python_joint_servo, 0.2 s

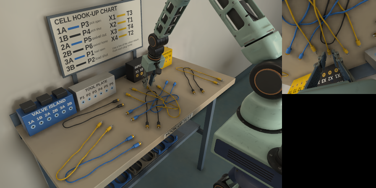R joints 4 42 -4 104 0 15 8, 605 -81 38, 32 -8 -94, 25 97 0, 25. Torso joints 413. Base. Camera -90 613 620, 61 -56 -55, -69 -72 -4
arm.servo_j([0.068, 0.730, -0.066, 1.823, 0.003, 0.254, 0.136])
arm.gripper.move(0.025)
torso.move(0.413)
base.move(0.000, 0.000, 0.000)

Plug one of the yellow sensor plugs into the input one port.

arm.servo_j([0.044, 0.765, -0.089, 1.815, 0.008, 0.232, 0.161])
